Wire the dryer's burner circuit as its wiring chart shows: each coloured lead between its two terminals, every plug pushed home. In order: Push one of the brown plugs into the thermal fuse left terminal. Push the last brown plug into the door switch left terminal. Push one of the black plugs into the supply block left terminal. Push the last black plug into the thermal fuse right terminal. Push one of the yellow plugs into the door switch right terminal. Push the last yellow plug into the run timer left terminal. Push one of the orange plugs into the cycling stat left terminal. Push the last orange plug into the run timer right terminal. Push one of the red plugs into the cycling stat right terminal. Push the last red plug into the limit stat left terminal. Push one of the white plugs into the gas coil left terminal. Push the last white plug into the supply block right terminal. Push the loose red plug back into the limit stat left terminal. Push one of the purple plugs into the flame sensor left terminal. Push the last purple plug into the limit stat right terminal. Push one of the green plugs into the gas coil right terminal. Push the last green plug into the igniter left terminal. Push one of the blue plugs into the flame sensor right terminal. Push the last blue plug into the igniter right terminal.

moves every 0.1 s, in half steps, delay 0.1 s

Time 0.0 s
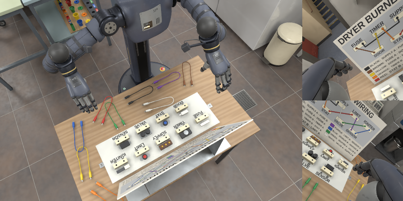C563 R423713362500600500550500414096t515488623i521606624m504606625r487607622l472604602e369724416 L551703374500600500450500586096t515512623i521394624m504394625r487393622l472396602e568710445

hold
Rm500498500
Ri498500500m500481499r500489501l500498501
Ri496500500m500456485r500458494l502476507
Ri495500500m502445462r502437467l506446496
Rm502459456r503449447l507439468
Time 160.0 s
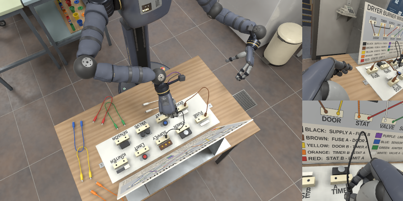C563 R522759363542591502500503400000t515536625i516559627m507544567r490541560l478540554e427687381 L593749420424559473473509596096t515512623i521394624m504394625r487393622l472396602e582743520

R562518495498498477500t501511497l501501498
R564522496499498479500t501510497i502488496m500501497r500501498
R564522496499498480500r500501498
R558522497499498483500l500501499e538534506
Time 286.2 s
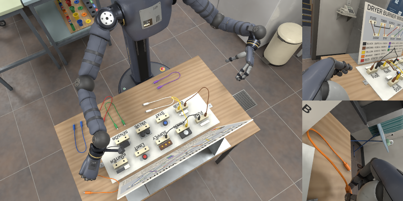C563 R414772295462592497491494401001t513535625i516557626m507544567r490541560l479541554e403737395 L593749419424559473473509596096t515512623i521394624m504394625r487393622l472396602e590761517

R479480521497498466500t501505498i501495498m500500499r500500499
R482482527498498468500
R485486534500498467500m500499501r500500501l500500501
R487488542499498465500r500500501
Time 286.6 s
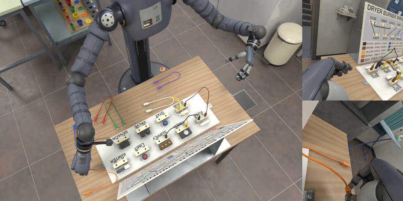C563 R411768301486599495492494401001t513534624i516556625m507544567r490542559l479541554e391736402 L593749419424559473473509596096t515512623i521394624m504394625r487393622l472396602e589761517

R488490545499498465500t501507499
R488492545499498465500t502508498i501494498e439488549
R490492545499500465500t502509498i501493498m500501499r500500499l500500499
R490492545500500467500i501492498m500501498r500501498
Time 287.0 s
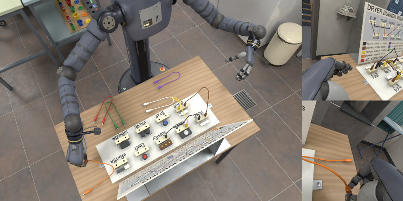C563 R410767309508599494492494401000t513535624i517557625m507544567r490542560l478541554e379735412 L593749419424559473473509596096t515512623i521394624m504394625r487393622l472396602e589761517

R491492542500498467500t502510497i501491497r500501497l500501498
R491492542499498465500i501490497m500500497l500501498
R492494544499498465500t502508498i501491497
R490496545499498465500i501493498m500500499
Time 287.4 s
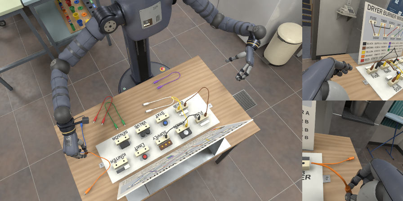C563 R409765319533594493491495400000t513535624i516556626m507545564r490543557l478542552e372738423 L593749419424559473473509596096t515512623i521394624m504394625r487393622l472396602e589761517

R490496540498498468500i501492497
R492496535500498471500t502510497i502491497
R494496529500498476500t501508498i501492498
R494498525499498480500i501493498
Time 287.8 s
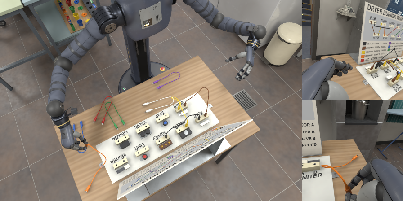C563 R408763327553584492491496400001t513535624i516556626m507545564r490542557l478542552e372746432 L593749420424559473473509596096t515512623i521394624m504394625r487393622l472396602e589761517

R495498518500500487500t501505499i500495499m500500501r500500501l501499501
R498498510499500494500i501495498m500500502r500499502l501499502
Rm500499503
Rr500499502l500499502
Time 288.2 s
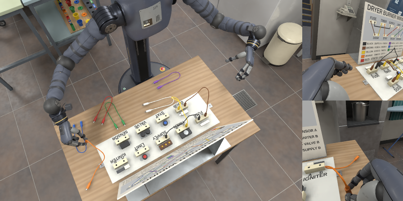C563 R408763330560580491491496400001t513534625i516556626m507544565r490542559l479541553e373749435 L593749420424559473473509596096t515512623i521394624m504394625r487393622l472396602e589761517

hold
hold
hold
hold
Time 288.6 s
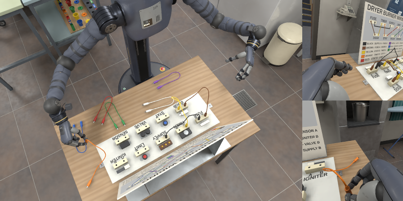C563 R408763330560580492492496400001t513534625i516556626m507544567r490541560l478540554e373748435 L593749419424559473473509596096t515512623i521394624m504394625r487393622l472396602e589761517

hold
hold
hold
hold
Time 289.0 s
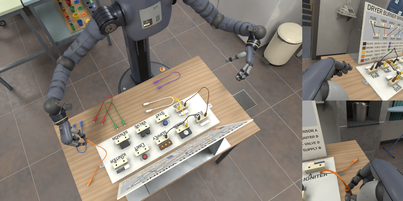C563 R408763330560580492492496400001t513534625i516556626m507544567r490541560l478540554e373748435 L593749419424559473473509596096t515512623i521394624m504394625r487393622l472396602e589761517

hold
hold
hold
hold
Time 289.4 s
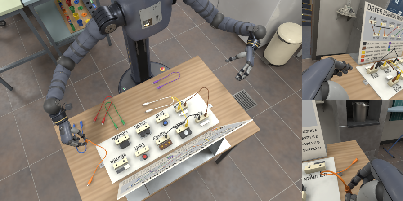C563 R408763330560580492492496400001t513534625i516556626m507544567r490541560l478540554e373748435 L593749419424559473473509596096t515512623i521394624m504394625r487393622l472396602e589761517

hold
hold
hold
hold
